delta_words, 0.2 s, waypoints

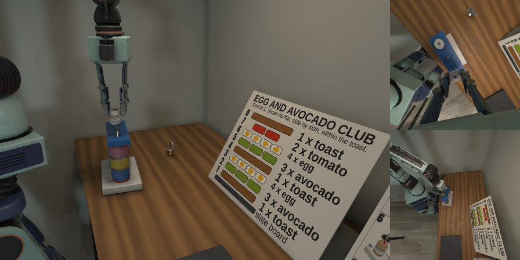R -213 211 764, -1 100 0, 100 1 4, 30. Base. Camera 452, 0 34 94, 100 -1 0

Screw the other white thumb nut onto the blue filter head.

R right 1 down 3 near 1 tipaway 0 close 12
